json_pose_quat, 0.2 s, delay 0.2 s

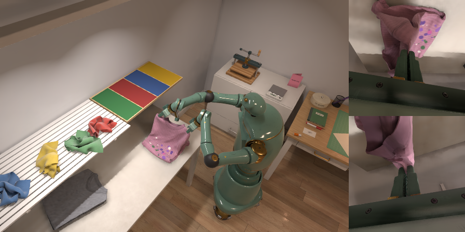R 754 -59 1020, 62 -18 -76, 43 89 14, 4. L 537 66 1021, 41 -12 -91, 55 82 14, 2. Base. Camera 622 1228 2302, 2 -71 -70, -99 -10 8
{"right": {"position": [0.754, -0.059, 1.020], "rotation": [0.346, 0.234, 0.909, -0.011], "gripper": 0.004}, "left": {"position": [0.537, 0.066, 1.021], "rotation": [0.217, 0.299, 0.929, 0.005], "gripper": 0.002}, "base": [0.000, 0.000, 0.000]}

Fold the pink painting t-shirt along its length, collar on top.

{"right": {"position": [0.754, -0.058, 1.020], "rotation": [0.346, 0.233, 0.909, -0.011], "gripper": 0.001}, "left": {"position": [0.537, 0.067, 1.021], "gripper": 0.000}}
